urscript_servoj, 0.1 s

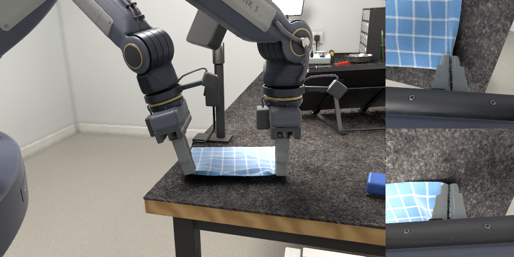R joints -2 54 -12 68 -12 58 35, 600 -259 29, 0 0 -100, -56 -83 0, 2. L joints -43 62 0 85 -30 36 31, 458 -165 31, 22 -14 -97, -56 -83 0, 2. Torso joints 430. Camera 201 -730 297, 41 86 -30, 89 -44 -5
servoj([-0.0296, 0.9399, -0.2132, 1.1805, -0.2127, 1.0052, 0.6115]) # right
rq_move(251) # right
servoj([-0.7432, 1.0746, 0.0010, 1.4757, -0.5226, 0.6260, 0.5434]) # left
rq_move(250) # left
set_torso([0.430])

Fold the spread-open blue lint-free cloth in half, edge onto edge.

servoj([0.0136, 0.8470, -0.2198, 1.2703, -0.2200, 0.9906, 0.5561]) # right
rq_move(253) # right
servoj([-0.8263, 1.0881, 0.0095, 1.4316, -0.5001, 0.6800, 0.5986]) # left
rq_move(251) # left
